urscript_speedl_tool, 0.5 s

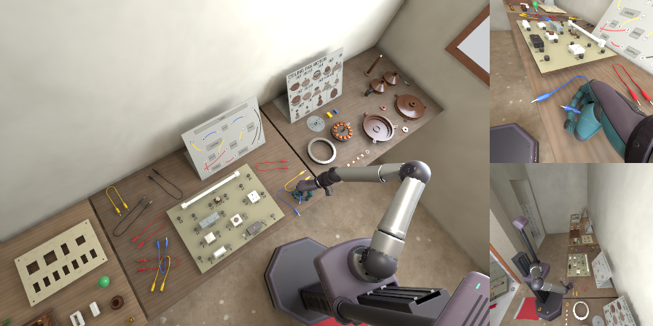R 408 1321 380, -10 89 -44, -97 0 23, 1, tips 18 34 106, 19 57 108, 7 44 65, -10 42 58, -22 41 53. Base. Camera 1323, 8 91 40, 100 -9 0

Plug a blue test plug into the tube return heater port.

speedl(in_tool([0.006, 0.001, -0.012, 0.00, 0.00, 0.00]), a=5)
rq_move(255)
set_thumb([0.000, -0.003, 0.001])
set_index([0.000, 0.000, 0.000])
set_middle([0.000, 0.000, 0.003])
set_ring([0.000, 0.000, 0.002])
set_little([0.002, -0.002, 0.005])
set_base([0.000, 0.000, 0.000])
